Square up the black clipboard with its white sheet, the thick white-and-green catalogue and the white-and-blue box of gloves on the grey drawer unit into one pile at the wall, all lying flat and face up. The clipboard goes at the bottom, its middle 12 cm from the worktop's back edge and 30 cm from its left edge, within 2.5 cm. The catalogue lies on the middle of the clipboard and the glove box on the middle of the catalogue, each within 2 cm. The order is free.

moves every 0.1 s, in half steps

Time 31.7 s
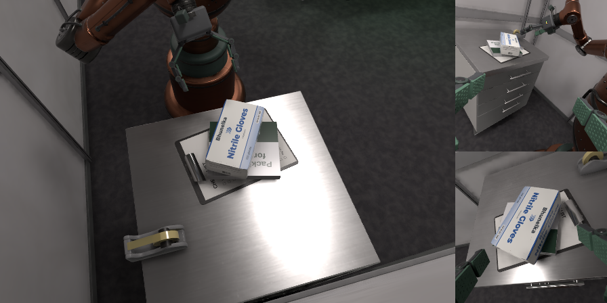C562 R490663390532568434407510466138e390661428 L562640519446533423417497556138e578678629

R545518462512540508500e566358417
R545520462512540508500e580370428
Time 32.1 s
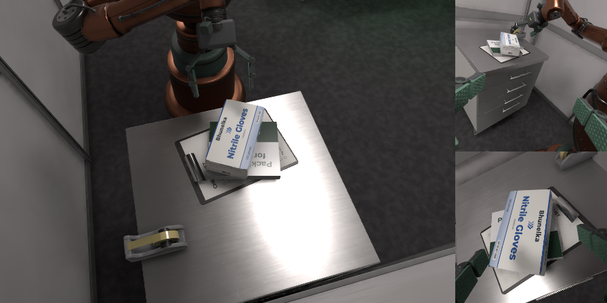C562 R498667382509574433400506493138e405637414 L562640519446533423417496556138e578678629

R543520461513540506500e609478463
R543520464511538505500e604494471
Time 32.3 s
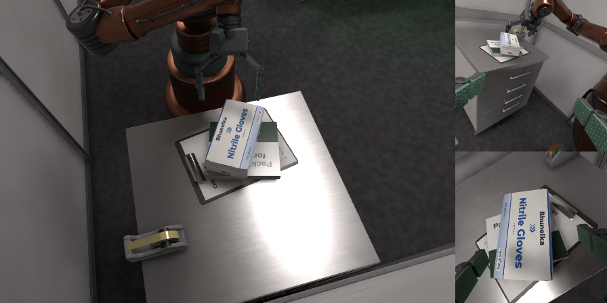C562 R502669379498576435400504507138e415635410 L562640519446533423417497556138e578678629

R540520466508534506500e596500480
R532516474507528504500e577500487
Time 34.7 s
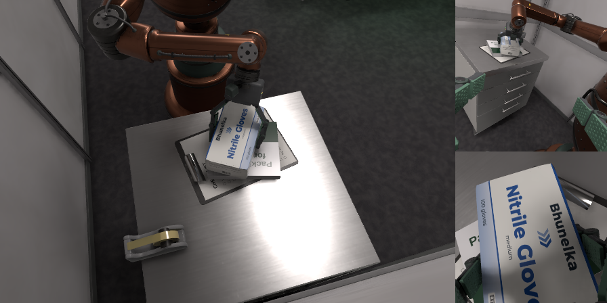C562 R505694363485582445403500526122e428636407 L562640519446533423417496556138e578678629

R499498502
hold
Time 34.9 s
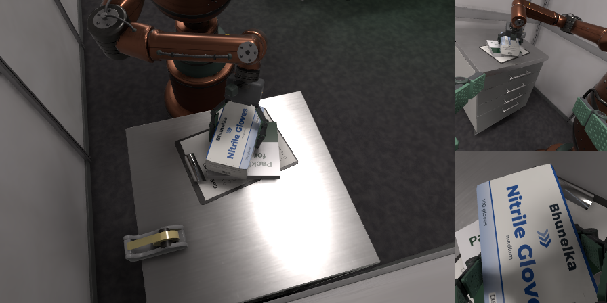C562 R505694363485582445403500526120e428636407 L562640519446533423417496556138e578678629

R499496502500498500500
R500484500500492500500
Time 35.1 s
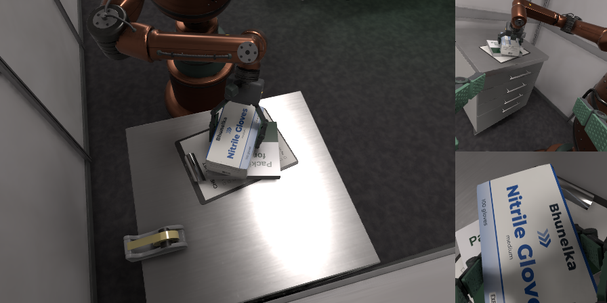C562 R505694363485582445403500525119e428636407 L562640519446533423417496556138e578678629

R503472499500484500500
R504470498498474499500
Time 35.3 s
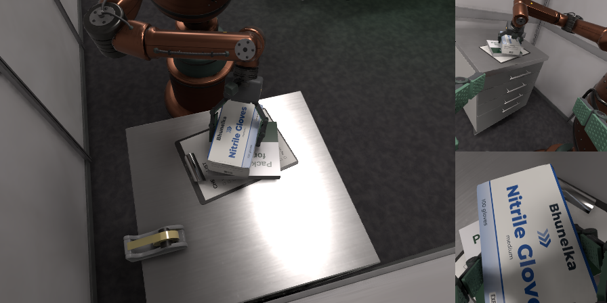C562 R505692363489582444402500519119e426634407 L562640519446533423417496556138e578678629

R506478499498466499500
R504486501500460500500
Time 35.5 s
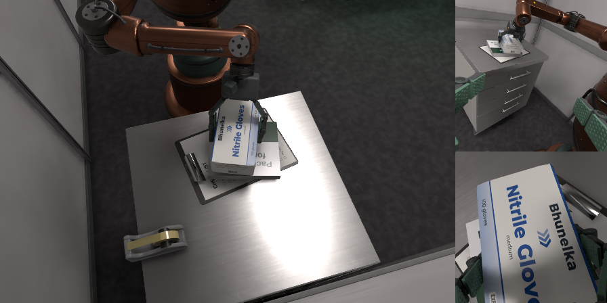C562 R506690363496582443400500507119e423631408 L562640519446533423417496556138e578678629

R507490497501458498500
R506494499501458498500
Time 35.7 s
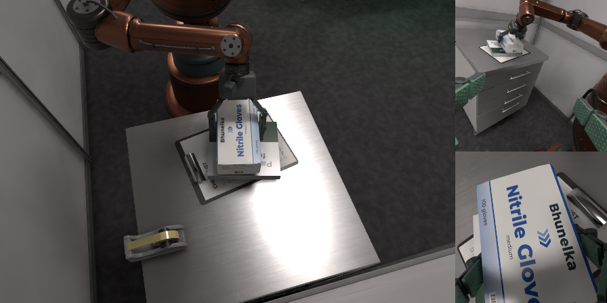C562 R506690363504582443400500494119e418628408 L562640519446533423417496556138e578678629

R506496499500458500500
R506496499500458500500
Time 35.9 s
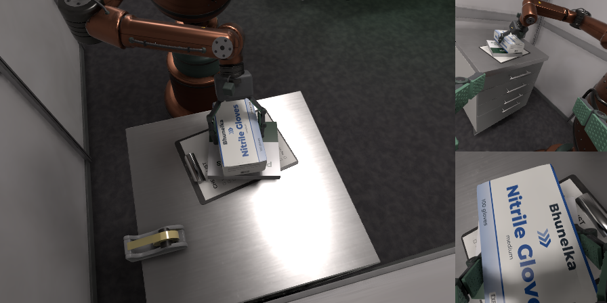C562 R507690363512582444402500480119e414625409 L562640519446533423417496556138e578678629

R506496499500458500500
R506496499500458500500
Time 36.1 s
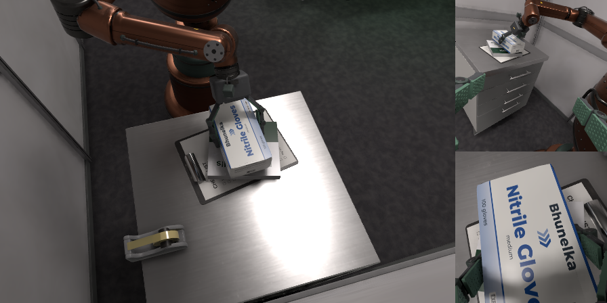C562 R507690362519582446406500466119e411621411 L562640519446533423417496556138e578678629

R506494499498458499500
R506494499498458499500
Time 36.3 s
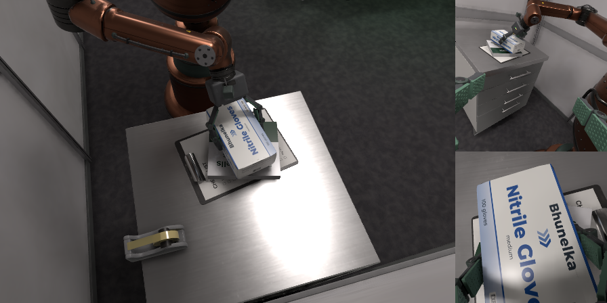C562 R508690362527582449411500454119e408618412 L562640519446533423417496556138e578678629

R506494499500458500500
R506496499501458498500
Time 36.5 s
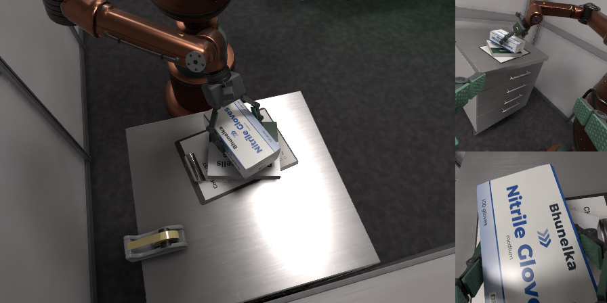C562 R509690362533582454419500442119e405614413 L562640519446533423417496556138e578678629

R506496499501458498500
R506496499500460500500
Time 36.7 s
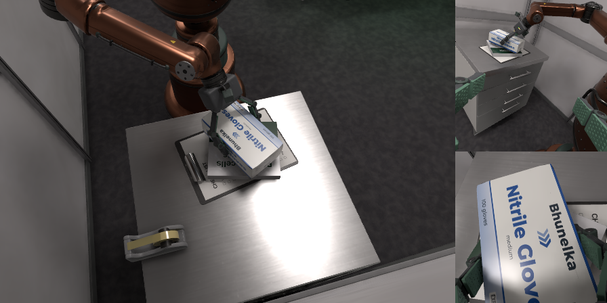C562 R509690362540582459428501431119e404612414 L562640519446533423417496556138e578678629

R506494499500460500500
R507494497498458499500
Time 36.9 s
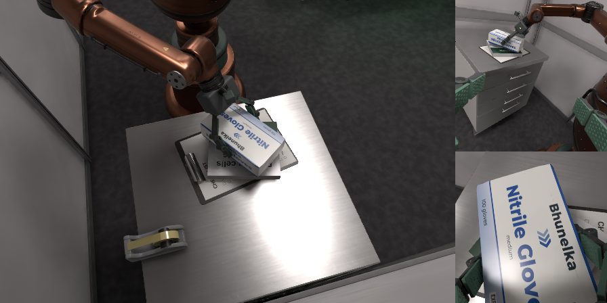C562 R510690362544582465437500422119e403611415 L562640519446533423417496556138e578678629

R507496497498458499500
R506496499498458499500
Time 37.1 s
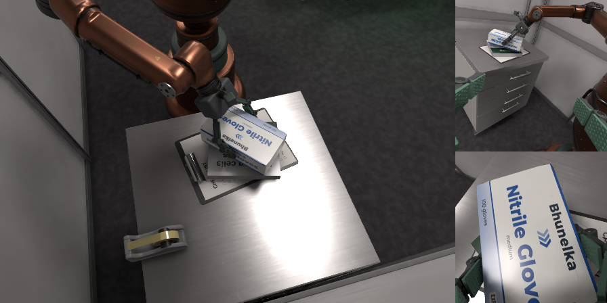C562 R511689361549582471449500414119e402612415 L562640519446533423417496556138e578678629

R506496499500458500500
R504496498498458499500
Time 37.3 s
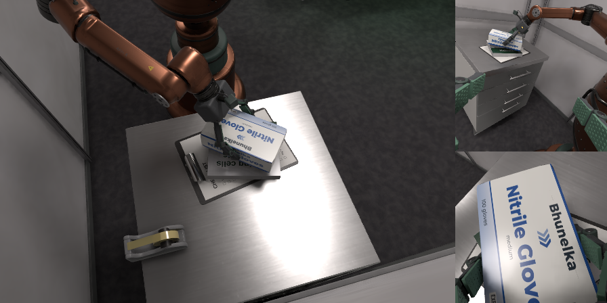C562 R511689361553582478461501408119e401614415 L562640519446533423417496556138e578678629

R504496498498458499500
R503498499498460499500
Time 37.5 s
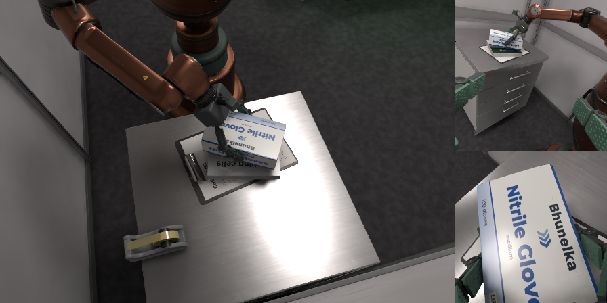C562 R511689361556582486474500403119e401619415 L562640519446533423417496556138e578678629

R506496499500460500500
R506496502500464500500
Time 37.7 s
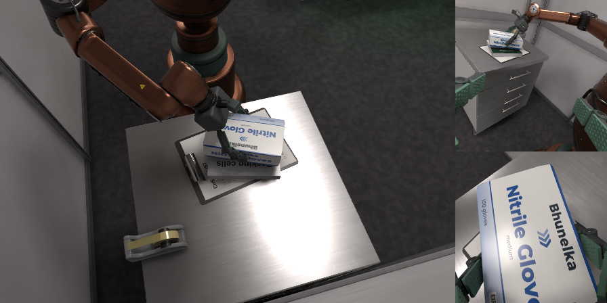C562 R512689361557582493487501401119e402625414 L562640519446533423417496556138e578678629

R506496502498470499500
R502496501498480499500
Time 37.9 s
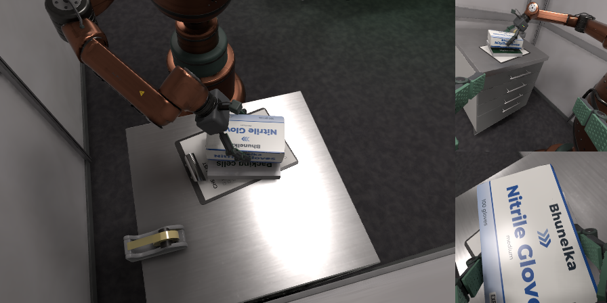C562 R513689361558582498497500400119e404628413 L562640519446533423417496556138e578678629

R502496501500488500500
R499496502500494500500
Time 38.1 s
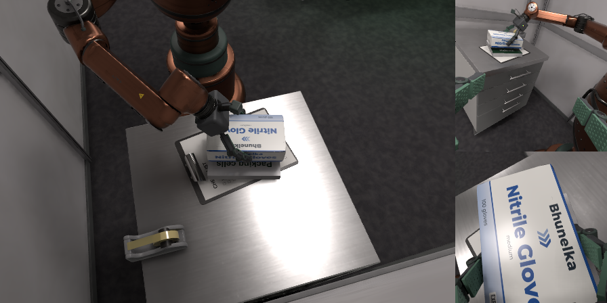C562 R513689361558582500500500400119e405630413 L562640519446533423417497556138e578678629

hold
hold
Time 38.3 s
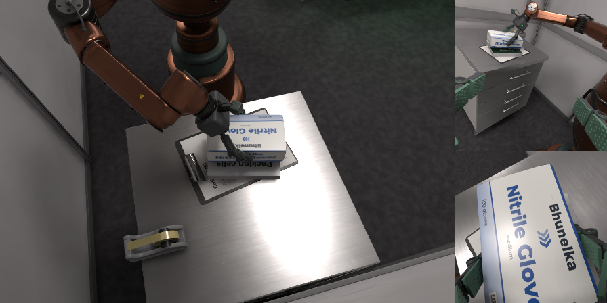C562 R513689361558582501501500400119e405630413 L562640519446533423417496556138e578678629

hold
R500496500
hold
